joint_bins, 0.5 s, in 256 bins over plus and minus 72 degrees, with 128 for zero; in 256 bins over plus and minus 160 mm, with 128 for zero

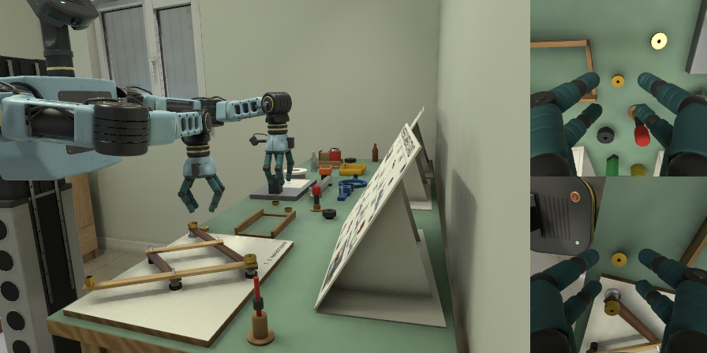R joints 82 4 -91 96 -99 89 -95, 360 81 57, 0 0 -100, 99 13 0, 37, tips 19 -26 131, 19 27 131, -19 26 131, -19 -26 131. L joints 77 47 -75 85 -99 96 114, 536 261 91, -1 0 -100, 21 98 0, 36, tips 19 26 131, 19 -26 131, -19 -26 131, -19 26 131. Torso joints 631. Base. Camera 743 -838 326, -22 96 -20, 98 21 -5

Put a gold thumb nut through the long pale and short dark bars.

126 126 124 126 126 124 110 84 128 128 128 128 128 128 128 128 128 128 128 128 128 128 128 128 128 128 128 81 128 128 128 128 128 128 128 128 128 128 128 128 128 128 128 128
